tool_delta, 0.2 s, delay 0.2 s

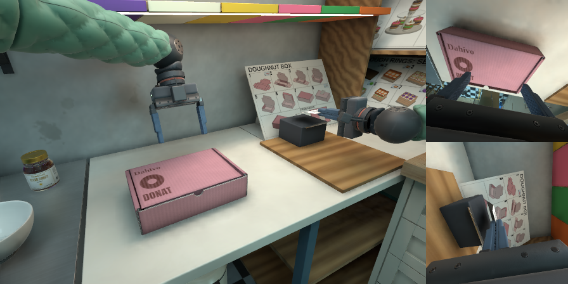R 344 218 695, -43 9 90, -4 -100 8, 0. L -85 208 528, 16 93 -34, 90 0 44, 104. Base. Camera 354, -2 40 91, 100 4 0

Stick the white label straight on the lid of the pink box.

R500511501500500500502 B500500500
